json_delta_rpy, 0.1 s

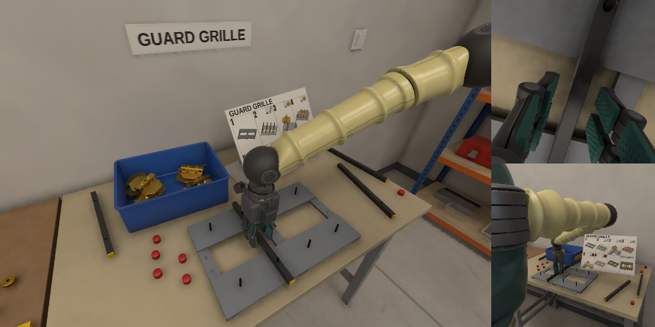R 586 327 38, 0 0 -100, 30 -95 0, 40. Base. Camera 214 452 555, 79 -19 -58, -22 -98 1

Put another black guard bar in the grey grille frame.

{"arm": {"position": {"x": -0.4, "y": -0.6, "z": 4.7}}}
